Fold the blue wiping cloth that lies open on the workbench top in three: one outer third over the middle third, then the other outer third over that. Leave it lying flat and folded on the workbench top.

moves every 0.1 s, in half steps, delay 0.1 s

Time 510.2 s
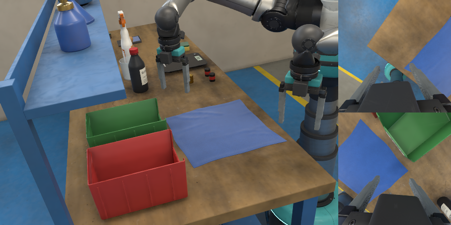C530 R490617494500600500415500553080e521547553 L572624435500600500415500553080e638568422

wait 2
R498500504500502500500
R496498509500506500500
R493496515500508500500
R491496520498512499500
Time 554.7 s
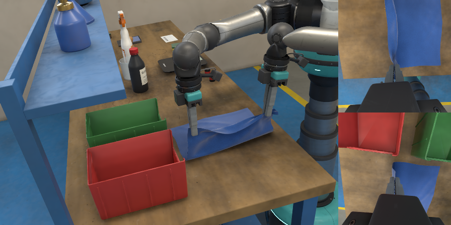C530 R501629445500600500473500596002e519580509 L557629460487599496473501596003e623572429

R498504508490500498500 L498510504496500500500
R496506514486500496500 L499512506494500499500
R496504514485500495500 L499510506492500498500
R496506514485500495500 L497512505490500498500
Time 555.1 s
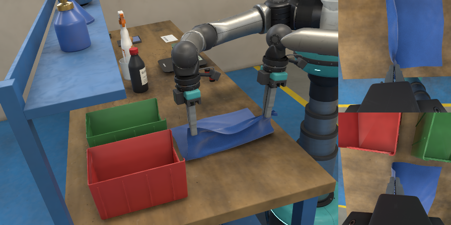C530 R501630446501600494473506596002e517581514 L557631461487599493474503596003e622572430

R495508515483500494500 L498514508489500499500
R494510517481500493500 L498514510489500499500
R494508517481500493500 L498514510487500499500
R493510519480500495500 L497514512487500499500
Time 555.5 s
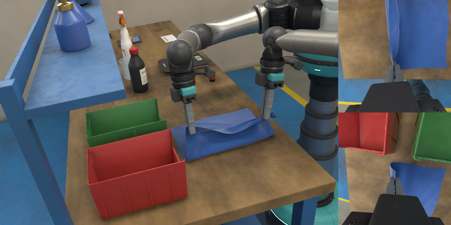C530 R500631450505598482474519595002e515584525 L557634463488598485474511596003e619572432

R493512519478500494500 L498514514487502499500
R495514520479500493500 L497514516488500497500
R493516519479500493500 L496512518488500497500
R493518519480500495500 L496512518487500499500
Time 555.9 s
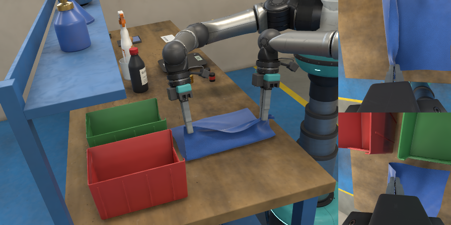C530 R498634454509594467475534591002e514587537 L556637466489597476474520594003e614572436

R494518517480500495500 L497512516487500499500
R495518515478500494500 L496514514490500498500
R496518514479500493500 L497514512490500498500
R497518512481500493500 L497516512490500498500
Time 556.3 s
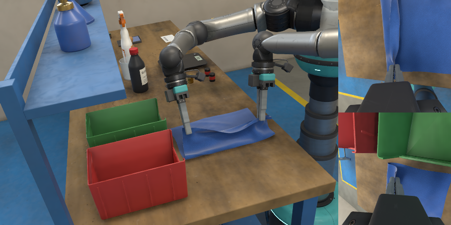C530 R497637457512589455476546585002e515588548 L555639469491595469474528593003e608572442

R498520510480500495500 L498516510490500498500
R498520510482500496500 L498516510490500498500
R496518509483500494500 L500516509490500498500
R497518507485500495500 L498518508492500498500
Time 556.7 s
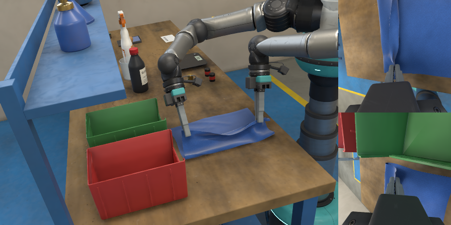C530 R496642460516580442479561577002e516588556 L555643472493592461475536590003e604573447

R500518504486500496500 L499516506493500497500
R500516504488500497500 L500514504495500497500
R498514504490500498500 L500512504496500500500
R497508501494500499500
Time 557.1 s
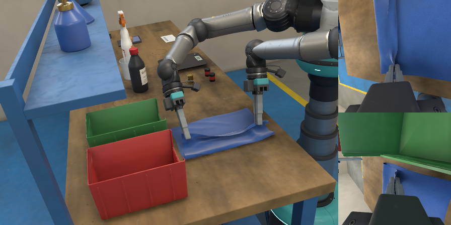C530 R496646461518573434481569570002e517589559 L554646473494590456476541588003e601575451

L499502502498500499500
hold
L500500500
hold
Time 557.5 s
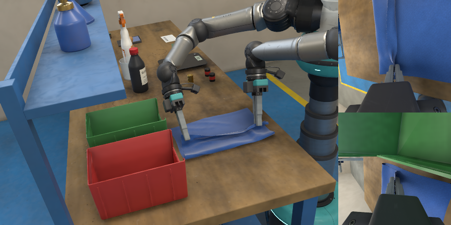C530 R496647462518571432481571568002e517589560 L554647473494589455476543587003e600575452

L500500500500500500523
R503502499506500501500 L499498502502500501500
R503502499514500504500 L499498502504500500500
R501502498520500505500 L499498502504500500500
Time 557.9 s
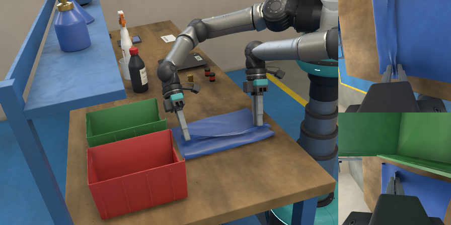C530 R496647461518572433481569569002e517589559 L554647474494589455476542587015e601575451

R500502500523500506500 L498498504505500503500
R500502500522500506500 L498498504505500503500
R500502500517500506500 L499498502
R498502499510500502500
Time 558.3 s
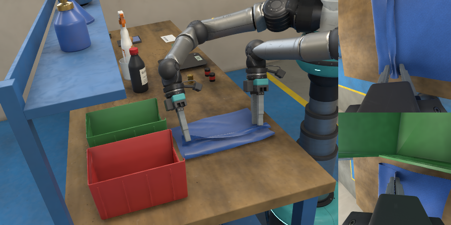C530 R496647461515583446478556580002e516589555 L554647474493591459475538589026e601575450

R498500499504500502500
hold
hold
hold
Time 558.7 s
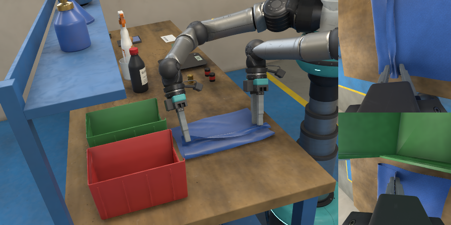C530 R496647461514585449477553582002e516590553 L554647474493591459475538589026e602575450

R500502500502500501500 L499488502505498503500
R502502501504500500500e498492495 L498478504509494504500
R503500499506500501500 L499472502511492505500
R498498499507500503500 L499472502513490506500
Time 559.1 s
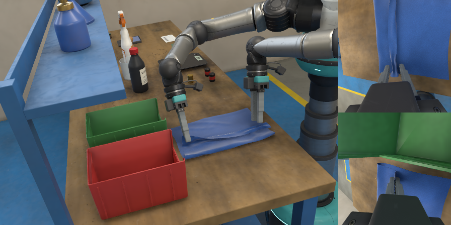C530 R496647461514586450477552583002e516589552 L554644475493593463472534590026e603574449

R500502500507500503500 L499472502513488506500
R500502500508500502500 L498472504513486506500
R500500500508500502500 L501478503515484505500
R500500500508500502500 L501482498515482505500
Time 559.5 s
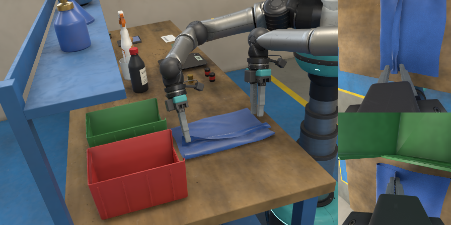C530 R496647461512589455476547585002e515589550 L554637475491595471462523590026e605572445

R500502500510500502500 L503486493515480507500
R500502500510500502500 L504486486515476507500
R500500500509500504500 L506488478515472505500
R500500500509500504500 L506488472517470506500
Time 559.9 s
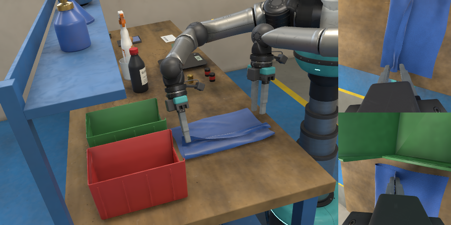C530 R496648461511591461476540588002e515589547 L554634473491598481447511584026e609572440

R500502500510500502500 L509488467517468506500
R500502500510500502500 L510490465515468505500
R500500500512500503500 L509492462514466502500
R500500500512500503500 L509492462515466500500
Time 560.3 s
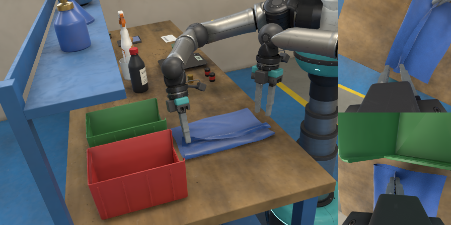C530 R496648461509594468475533591002e514589544 L556632466491599491428500570026e616574434

R498500499512500503500 L511494463515466500500
R500502500510500502500 L510496465514468498500
R500500500510500502500 L509496467512468497500
R500500500512500503500 L510498469512468497500
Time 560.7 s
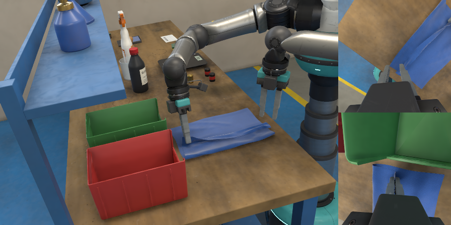C530 R496648461507596474474527593002e514589540 L558631459492600499415494552026e623575429

R501500498512500503500 L510498469512468497500
R500502500510500502500 L510498469512470497500
R500502500510500502500 L507498470513470495500
R500500500509500504500 L507498470513470495500
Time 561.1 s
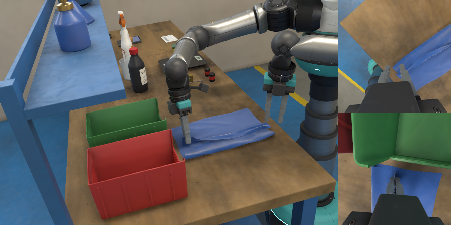C530 R496648461505598483474518595002e514589536 L560630452494600508404492527026e627577427

R500500500509500504500 L507498470511470496500
R500500500510500502500 L509500471511472496500
R500500500510500502500 L508500473511474496500
R500500500510500502500 L506500472511474496500
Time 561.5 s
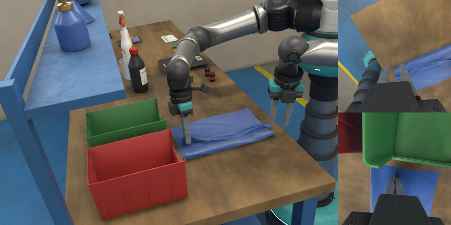C530 R496648461503599490473511596002e514589532 L562630445495599516400494505026e631578425

R500500500508500502500 L507498475508476497500
R502500501508500502500 L506500477508478497500
R500500500507500503500 L506500478508478497500
R500500500505500503500 L507498481508480497500
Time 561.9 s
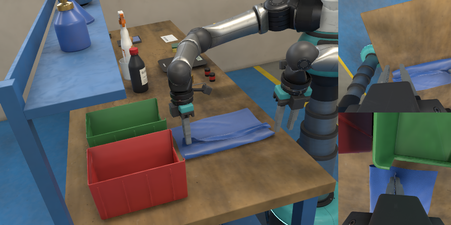C530 R496648461501600496473504596002e515589528 L563630440494598521401497486026e634579424

R500500500506500501500 L507498481506482496500
L506500483506484496500
R500500500504500502500
hold
